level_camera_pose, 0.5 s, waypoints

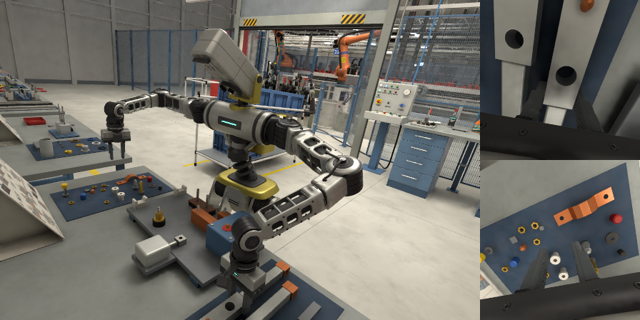R -507 442 1115, 0 100 1, 81 0 58, 36. L 55 568 509, 1 100 0, -71 0 71, 40. Base. Camera 588, 3 34 94, 99 -10 0
R373610529500600501581500558036 L514642377501600500429500571040 B500500500

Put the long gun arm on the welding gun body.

L507612383500600500421500561030
